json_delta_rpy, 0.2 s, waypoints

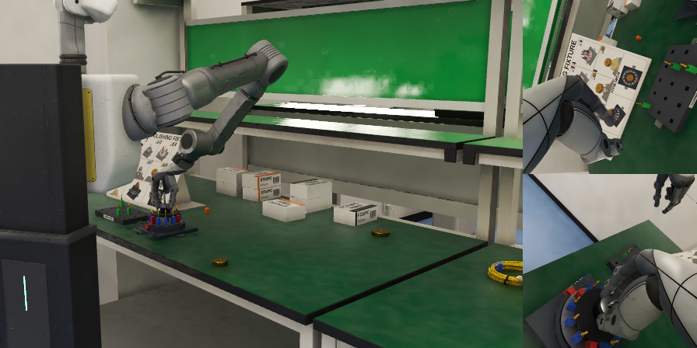R 449 -41 87, -4 1 -100, 22 98 0, 22, tips 15 30 134, 26 67 134, 6 69 135, -12 47 60. L 559 300 180, 44 26 -86, -64 76 -9, 10, tips 15 -32 134, 17 -70 135, 7 -47 80, -11 -44 71. Base. Camera -1227 -861 515, 94 28 -18, 28 -96 0

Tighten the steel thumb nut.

{"right": {"position": {"x": -1.0, "y": 0.9, "z": 1.6}, "rotation": {"roll": 0.0, "pitch": -0.2, "yaw": -9.3}, "grip": 0.07, "thumb": {"thumb_x": -1.0, "thumb_y": 12.3, "thumb_z": -2.5}, "index": {"index_x": -1.1, "index_y": -3.4, "index_z": -0.3}, "middle": {"middle_x": 1.0, "middle_y": -2.0, "middle_z": 0.0}, "ring": {"ring_x": 0.5, "ring_y": -0.7, "ring_z": 0.3}}, "left": {"position": {"x": 0.1, "y": 2.1, "z": -0.5}, "rotation": {"roll": -0.1, "pitch": 0.0, "yaw": 0.0}, "thumb": {"thumb_x": 0.3, "thumb_y": 0.0, "thumb_z": 0.0}, "index": {"index_x": -0.3, "index_y": 0.1, "index_z": -0.1}, "middle": {"middle_x": -0.1, "middle_y": -0.1, "middle_z": 0.2}, "ring": {"ring_x": 0.0, "ring_y": 0.0, "ring_z": 0.1}}, "base": {"forward": -0.1, "left": 0.0, "turn_left": 0.0}}
